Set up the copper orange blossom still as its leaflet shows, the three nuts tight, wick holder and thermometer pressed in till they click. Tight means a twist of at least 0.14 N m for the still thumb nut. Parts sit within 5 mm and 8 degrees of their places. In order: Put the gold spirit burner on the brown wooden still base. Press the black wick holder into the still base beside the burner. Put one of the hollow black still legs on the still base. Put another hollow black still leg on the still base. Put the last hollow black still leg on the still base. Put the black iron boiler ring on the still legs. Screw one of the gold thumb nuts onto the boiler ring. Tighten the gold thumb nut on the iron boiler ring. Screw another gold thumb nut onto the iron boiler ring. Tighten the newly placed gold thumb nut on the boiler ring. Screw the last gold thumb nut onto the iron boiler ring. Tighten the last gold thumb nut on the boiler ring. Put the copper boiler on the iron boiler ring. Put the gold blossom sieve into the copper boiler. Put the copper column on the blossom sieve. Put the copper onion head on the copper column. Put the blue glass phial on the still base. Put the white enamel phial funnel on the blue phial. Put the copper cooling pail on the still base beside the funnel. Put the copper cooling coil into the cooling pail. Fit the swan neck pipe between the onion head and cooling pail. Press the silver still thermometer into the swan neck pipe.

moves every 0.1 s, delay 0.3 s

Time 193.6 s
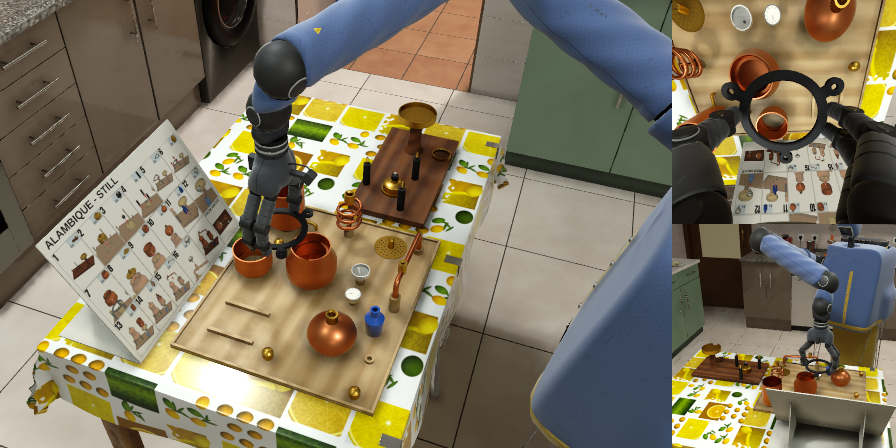C542 R475714490499600500454500411107t500433677i515563678m485562678e567598536

R528498532e528499524
R527499533e529500523
R526500532e529501521
R527500532e529501520
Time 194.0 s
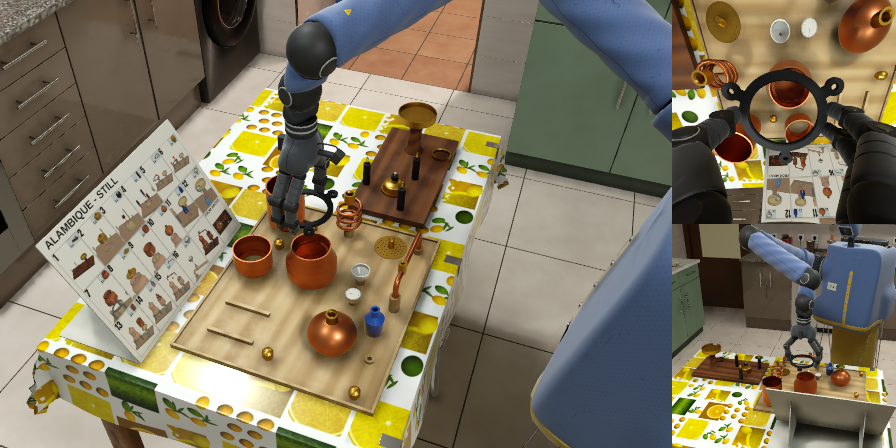C542 R486714503499600500454499411107t500433677i515563678m485562678e581596548

R527499533e529500520
R528498533e531500519
R528497532e531501518
R528498532e532501517
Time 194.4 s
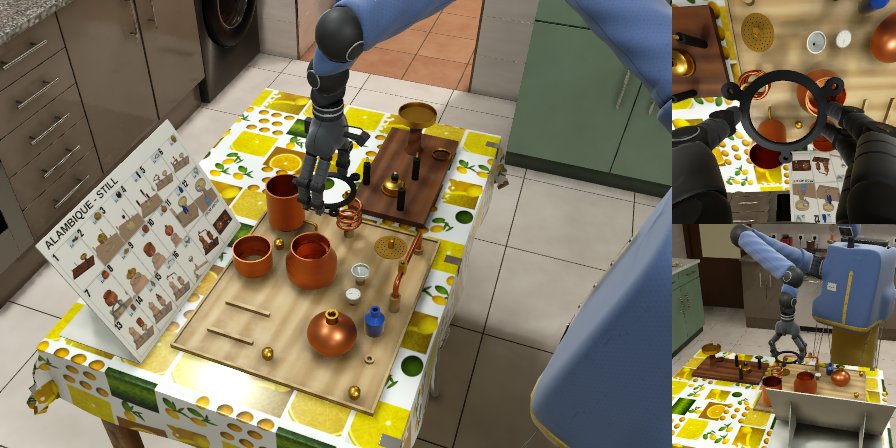C542 R499715520500600500454500411107t500433677i515563678m485562678e595596558

R527499533e531501516
R527499533e531503515
R528498533e532502514
R528498532e532502513
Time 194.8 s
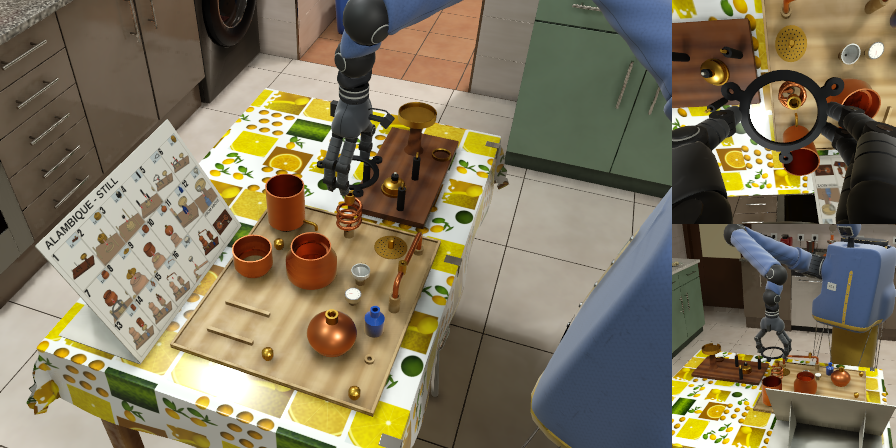C542 R510715533500600500454499411107t500433677i515563678m485562678e609595567

R528497531e532502512
R528498530e531503510
R524499527e526504508
R520501523e521504507
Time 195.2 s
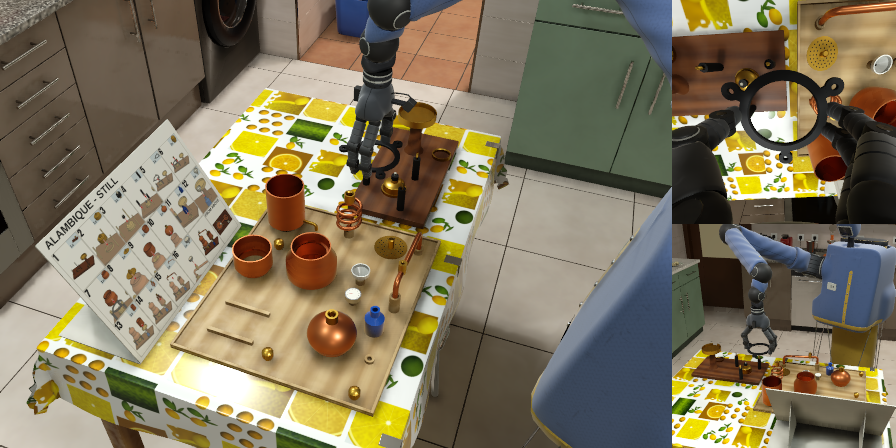C542 R524715550500600500454499411107t500433677i515563678m485562678e624596573

R514503516
R509505509
R506508505500499500500
R505509504
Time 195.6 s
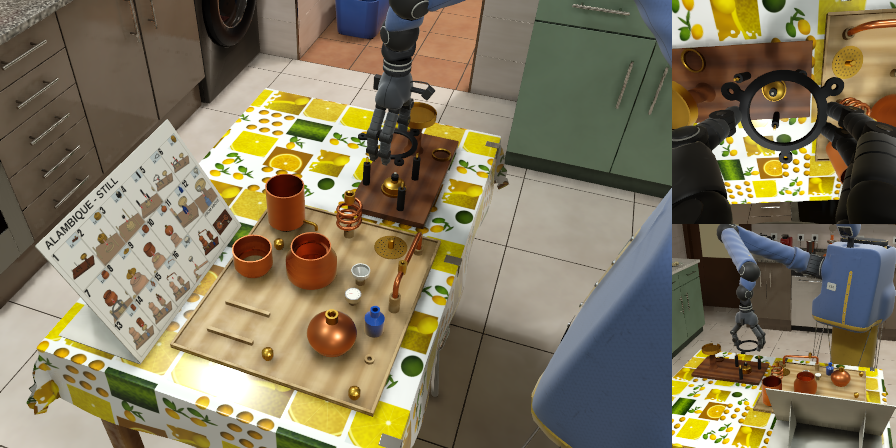C542 R535716562500600500454499411107t500433677i515563678m485562678e637597577

R503510503501500500500
R502511502
R501512500
R500513500
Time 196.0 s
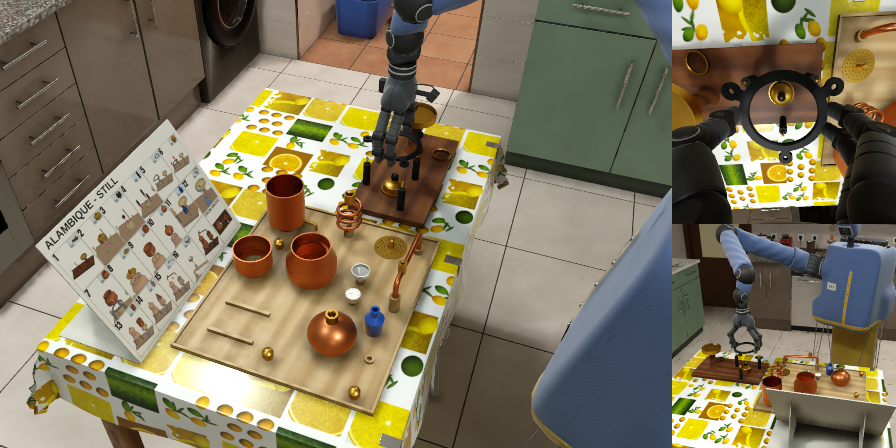C542 R537720565500600499454499411107t500433677i515563678m485562678e640599578

R500514499e495509502
R500513498e496508502
R500509498e497507502
R500504499
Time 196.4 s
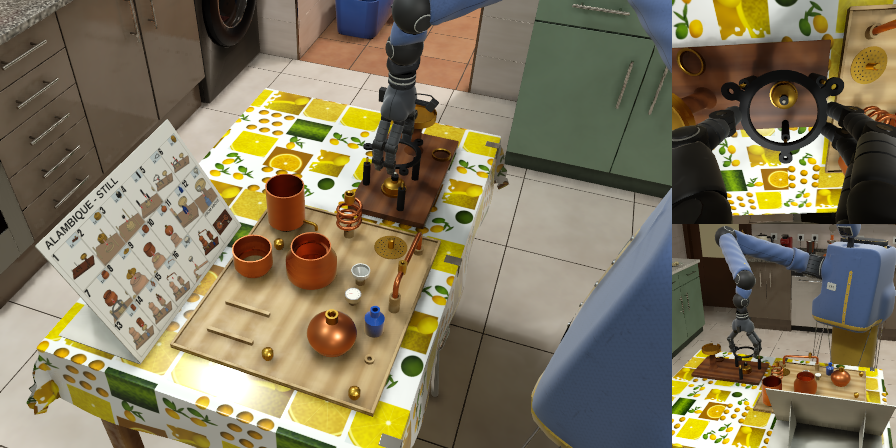C542 R537727566500600500454500411107t500433677i515563678m485562678e639603580

R500501499
hold
hold
hold
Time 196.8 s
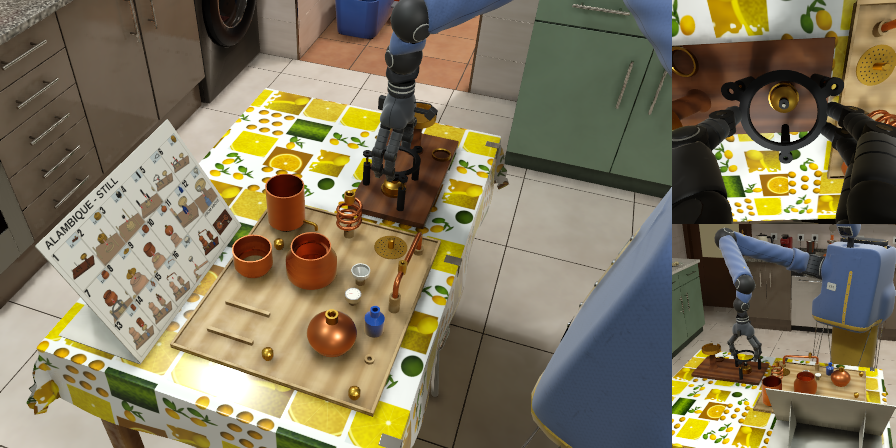C542 R537731566500600500454500411107t500433677i515563678m485562678e638605580

hold
hold
R500497498
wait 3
R500500499
R500501499
R500502499
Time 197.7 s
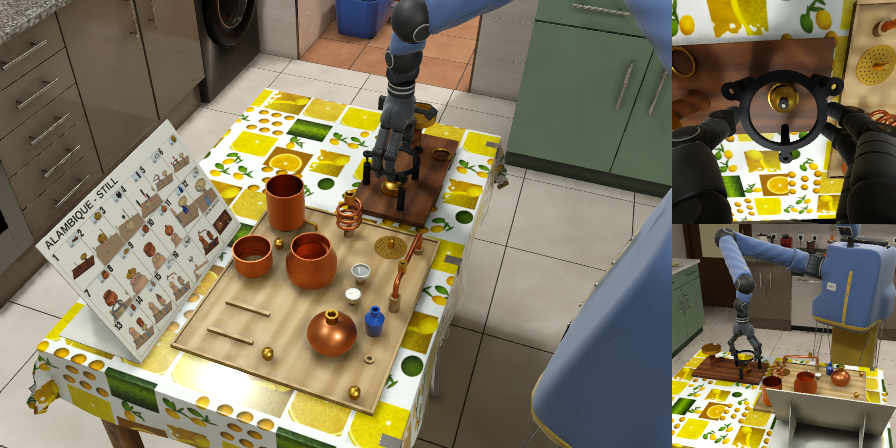C542 R537731566500600500454500411107t500433677i515563678m485562678e638605580

R500501499
R500501498
R500501498
R500501498
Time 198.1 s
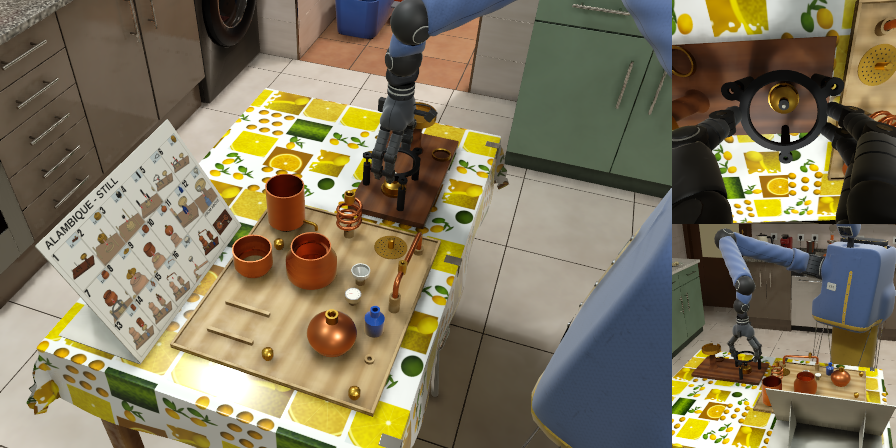C542 R537733566500600500454500411107t500433677i515563678m485562678e638606580

R500500499
R500499499
hold
hold
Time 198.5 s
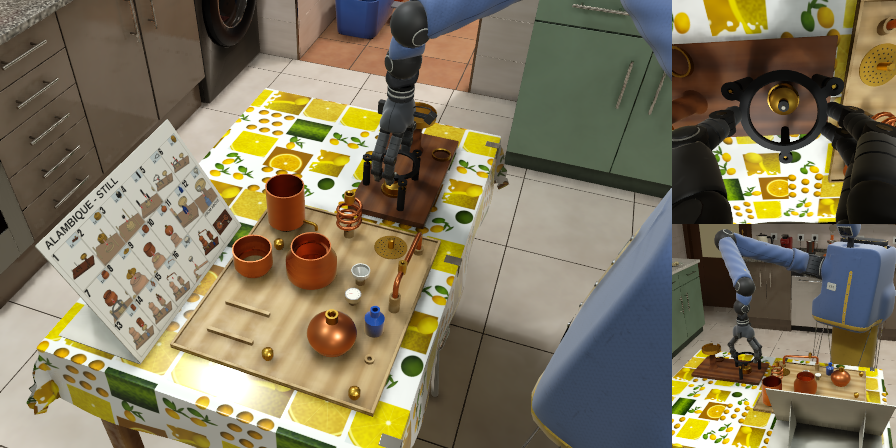C542 R537734566500600500454500411107t500433677i515563678m485562678e637607581

R500499498
R500501499
R500502499
R500502499
R500502498
R500502498
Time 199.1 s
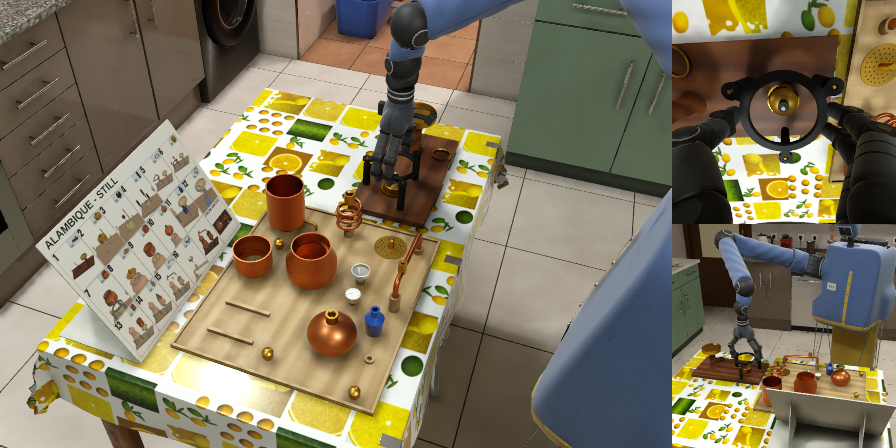C542 R537735566500600500454500411107t500433677i515563678m485562678e637607581

R500502498
R500501499
hold
hold
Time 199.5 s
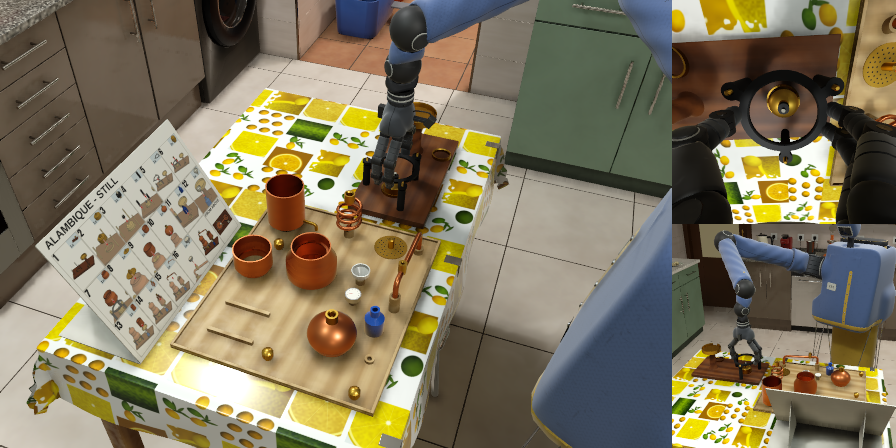C542 R537737566500600500454500411107t500433677i515563678m485562678e637609581

R500498498
hold
Rt500517500i500486500m500487500
Rt500506500i500495500m500496500
Rt500499500i500501500m500501500
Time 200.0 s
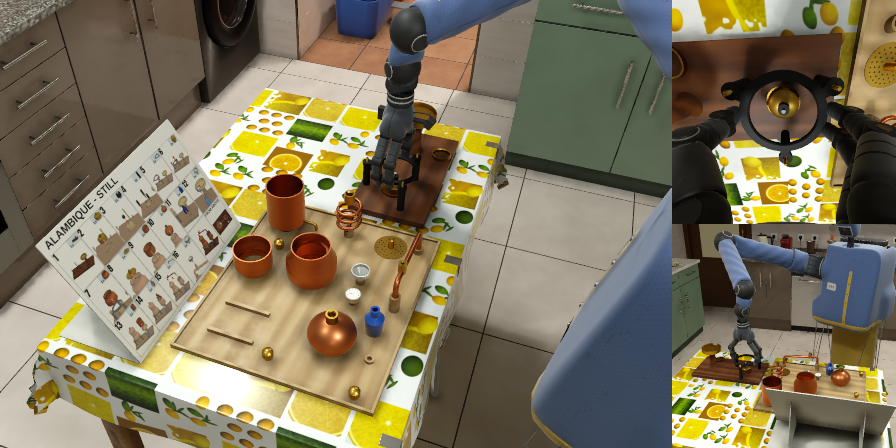C542 R537738566500600500454500411107t500433677i515563678m485562678e637609581

Rt500498500i500502500m500502500
R500499499t500497500i500503500m500503500
Rt500497500i500504500m500504500
Rt500493500i500508500m500509500
Rt500495500m500508500
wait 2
Ri500501500
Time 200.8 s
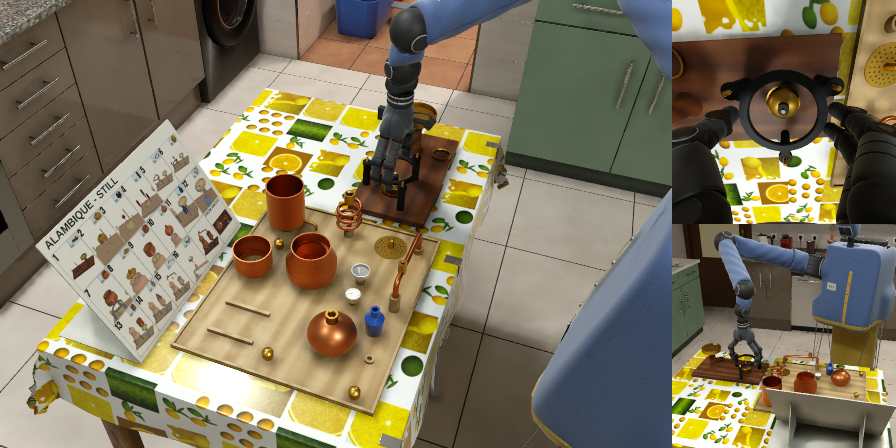C542 R537738566500600500454500411119t500427677i515569678m485568678e637609581

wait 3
R500496498
R500493498t500501500
R500488499
R500484499
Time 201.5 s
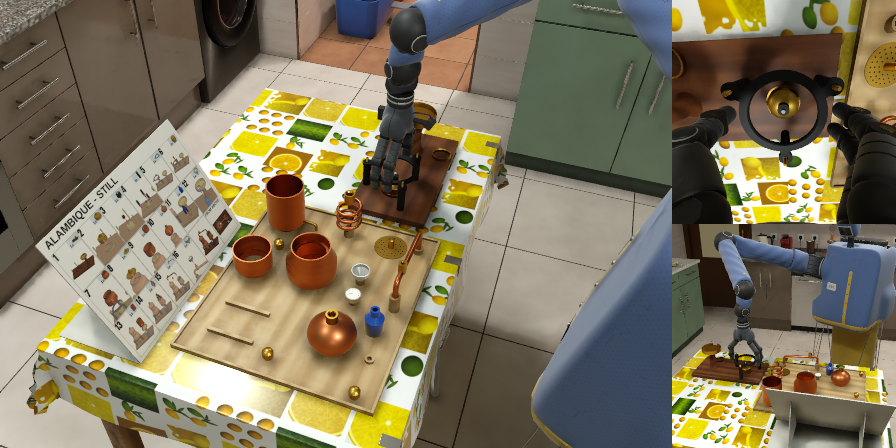C542 R537738566500600500454500411126t500424677i515573678m485573678e637609581

R500479498e502489497
R500477498e503487496
R500479498
R500482499
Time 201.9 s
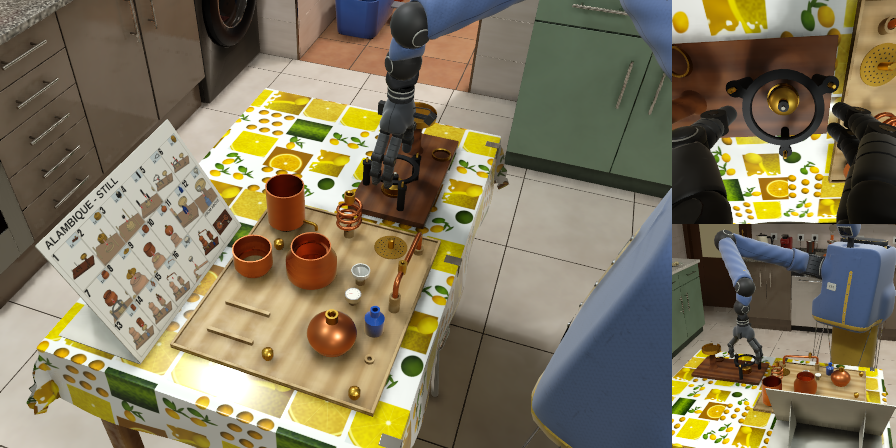C542 R537734566500600500454500411126t500425677i515573678m485573678e638607581

R500487499
R500492499
hold
R500497499
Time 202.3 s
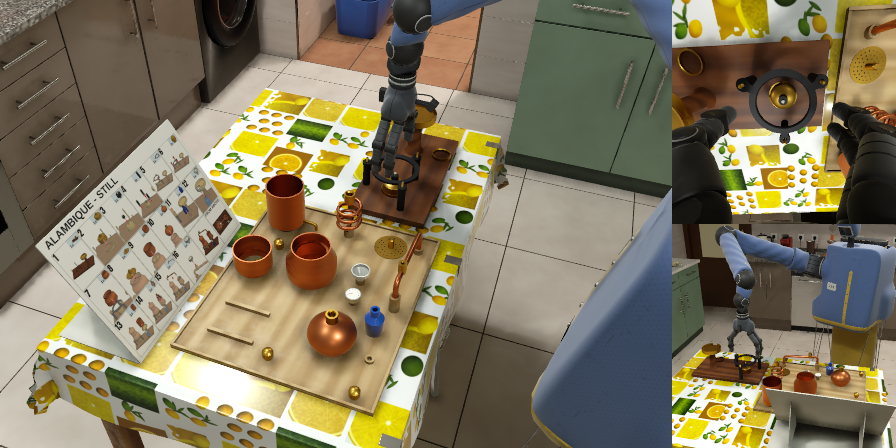C542 R537725566499600500454500411126t500425677i515573678m485573678e639602579

hold
hold
R499497497500499500500t500504500i500496500m500496500
R497494494500497500500t500512500i500488500m500488500
R496489489500495500500
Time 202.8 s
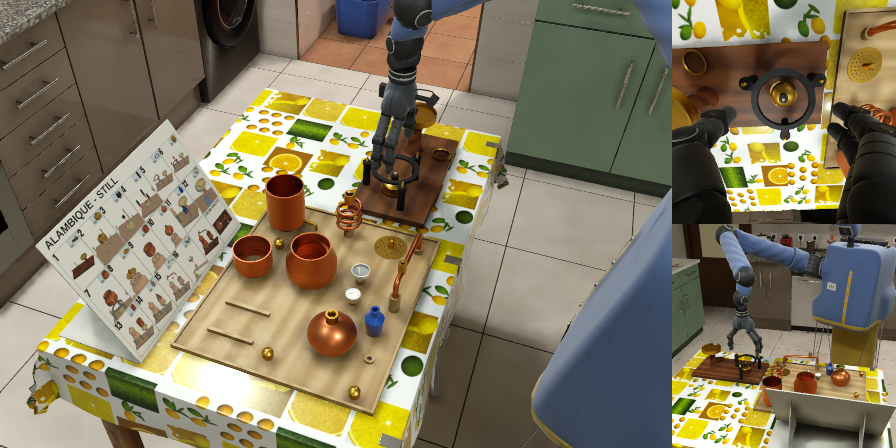C542 R537723566500600500454500411126t500425677i515573678m485573678e640601579

R495485484500493500500t500508500i500488500m500488500
R491482478500490500500t500505500i500488500m500488500
R488481473500487500500t500504500i500488500m500488500e485486490
R485483469500486500500t500506500i500488500m500488500e481486489
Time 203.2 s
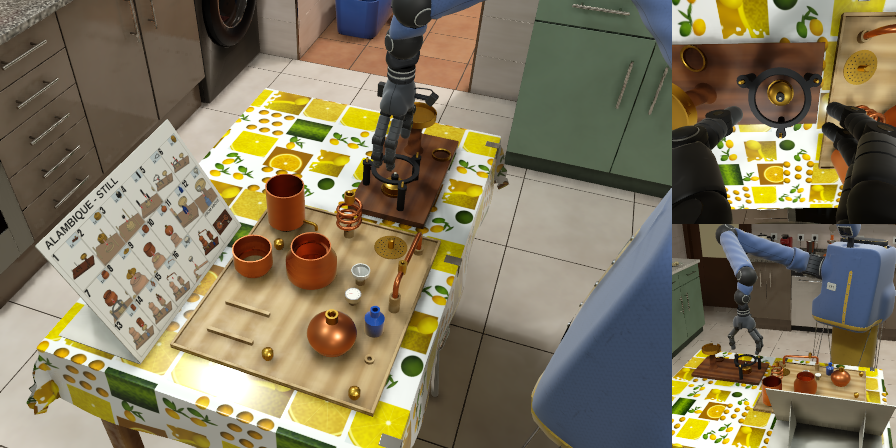C542 R536721564500600500458500409106t500435677i515564678m485563678e639600578

R483487465500485500500t500508500i500488500m500488500e477490489
R481493463500485500500t500509500i500488500m500488500e474494489
R479498463500485500500t500509500i500488500m500488500e471496489
R479499463500484500500t500511500i500488500m500488500e470498489
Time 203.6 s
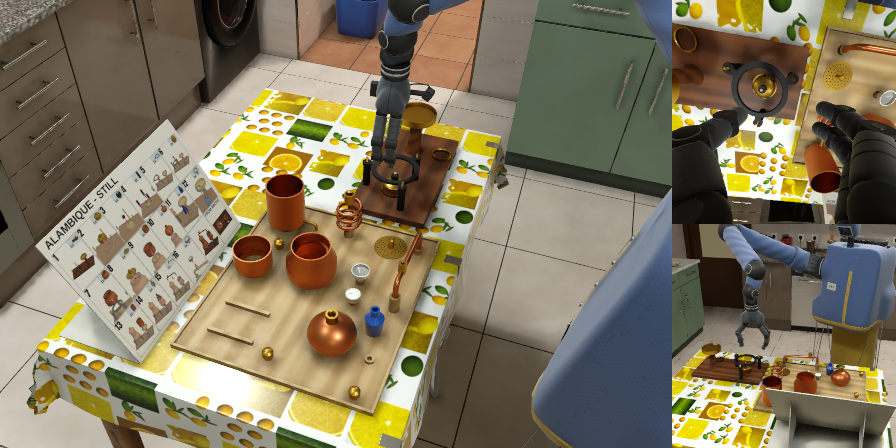C542 R531713553499600500476500403086t500441677i515550678m485549678e633593574

R479500462499484500500t500512500i500488500m500488500e471498488
R480501462499485500500t500512500i500489500m500489500
R481501463500485500500t500512500i500495500m500495500
R480500463500484500500t500512500i500496500m500497500
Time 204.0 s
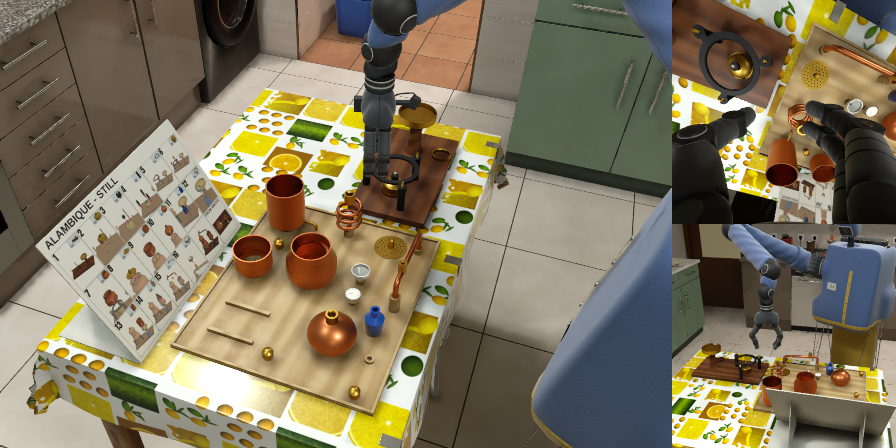C542 R522712537500600500500500400060t500452677i515535678m485535678e620590568

R479500463500484500500t500502499m500498499e472498484
R479500462500484501500t500506498i500492498m500493498e471498482
R479500462500484501500t500502500i500499500m500499500e471499481
R479500461499484500500t500509498i500495498m500495499e470499480
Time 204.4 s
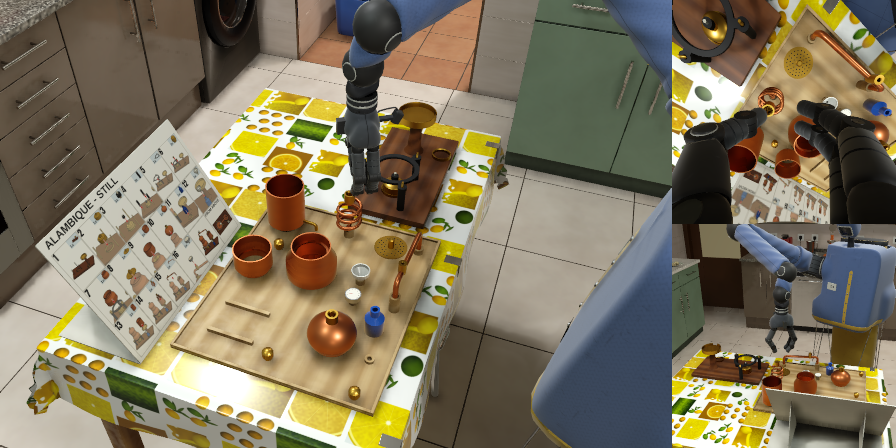C542 R513713521500600500524500403035t500468677i515526678m485526678e607589561

R479500462499484500500t500501501i500503501m500503501e471499479
R478500463500485501500t500502500i500499500m500499500
R478500463500485501500t500500501i500503501m500503501
R479500462500484500500
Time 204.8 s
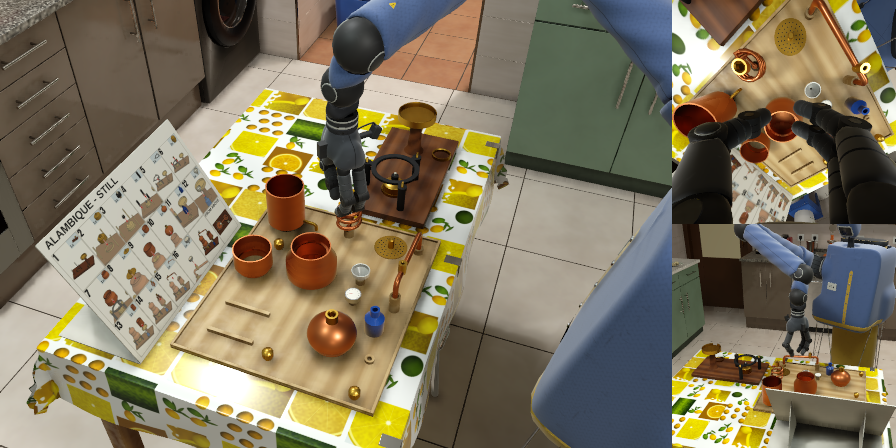C542 R504714504501600500547500412026t500473676i515521677m485522677e593587552

R479500463500484500500
R479500462500485501500e474499472
R479499461500485501500i500501500e475498471
R480499461500484500500e476500471
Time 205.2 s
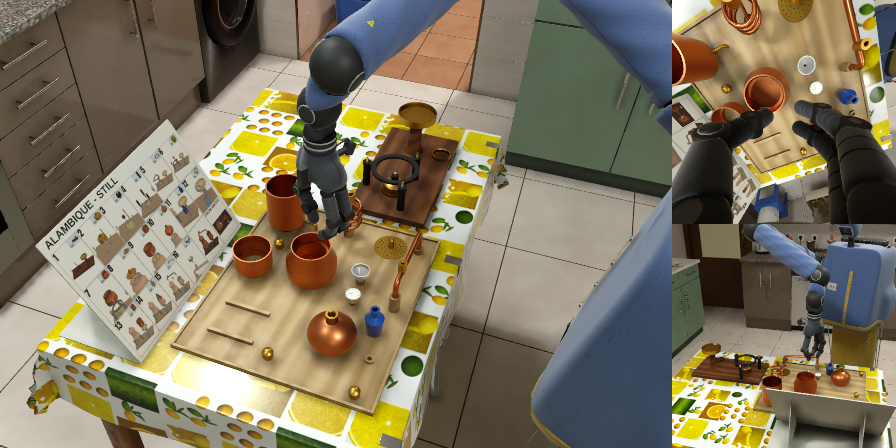C542 R495714490500600500565500424025t500475676i515522678m485523678e580586541

R480500461500484500500e476501470
R480500463500485501500e478501470
R480499463499484501500e479500470
R481501464499484500500
